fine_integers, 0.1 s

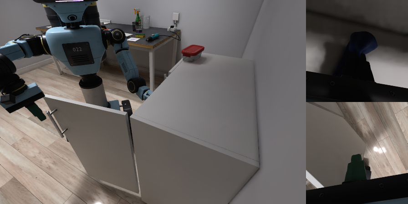R 517 -126 771, 6 19 -98, 43 -89 -15, 0. L 604 558 503, 56 54 -63, 70 -72 0, 10. Camera 1031 168 1155, -76 23 -61, 29 96 -1
51700,-12588,77145,-28891,-6492,-1571,0,60428,55758,50267,-23928,-9699,-11385,1001

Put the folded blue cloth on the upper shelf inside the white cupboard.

51688,-12574,77164,-28890,-6490,-1560,0,61711,56944,48608,-24409,-10135,-10609,562
